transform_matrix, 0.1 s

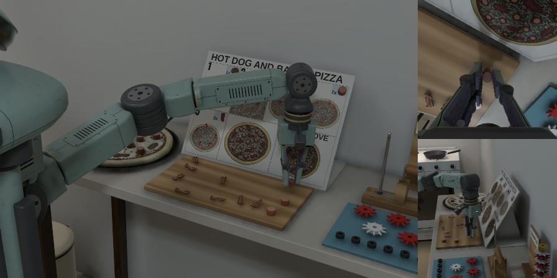R 733 -415 51, 0 0 -100, 42 -91 0, 16. Camera -501 -775 711, 82 39 -41, 44 -90 3
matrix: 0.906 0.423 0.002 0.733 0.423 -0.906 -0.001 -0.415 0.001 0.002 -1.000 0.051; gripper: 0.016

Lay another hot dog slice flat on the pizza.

matrix: 0.906 0.423 0.002 0.733 0.423 -0.906 -0.001 -0.381 0.001 0.002 -1.000 0.075; gripper: 0.014
